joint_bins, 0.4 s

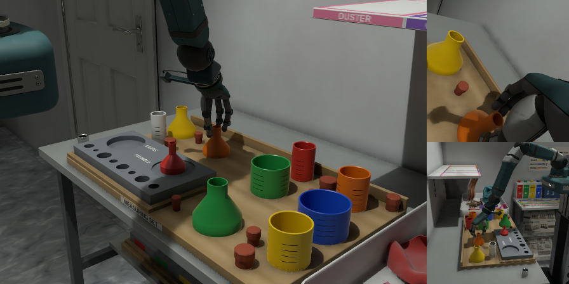R joints -20 68 87 -12 0, 645 231 87, 0 0 -100, 94 35 0, 39, tips 15 20 125, 21 74 125, 4 74 125. Torso joints 842. Base. Camera -62 -587 477, 61 71 -37, 76 -65 1

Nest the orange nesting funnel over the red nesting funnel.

128 128 128 128 128 58 128 132 128 128 124 128 128 124 128 128 128 128 128
